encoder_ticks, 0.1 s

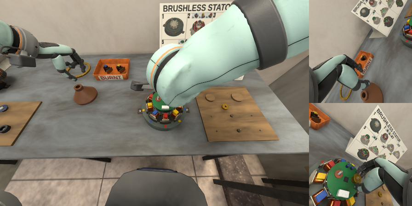R joints 157 40 -116 128 113 -79 152, 429 -39 945, 0 0 -100, 94 -33 0, 20, tips 6 23 104, 21 56 105, 5 55 104. L joints 120 106 -85 131 112 -74 61, 466 273 1001, 0 0 -100, -97 26 0, 16, tips 13 -19 104, 13 -59 105, 6 -36 62. Torso joints 138. Base. Head 3 41. Camera 215 6 1230, 54 4 -84, 6 -100 -1
3830,2507,733,3504,3338,1154,3782,20,6,23,104,21,56,105,5,55,104,3416,3257,1082,3544,3325,1209,2743,16,13,-19,104,13,-59,105,6,-36,62,138,0,0,2048,2086,2518

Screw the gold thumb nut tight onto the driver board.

3835,2512,735,3501,3349,1151,3773,28,8,16,104,21,62,105,5,61,104,3416,3256,1082,3544,3326,1208,2744,16,14,-19,104,13,-59,105,5,-37,62,138,0,0,2048,2086,2519
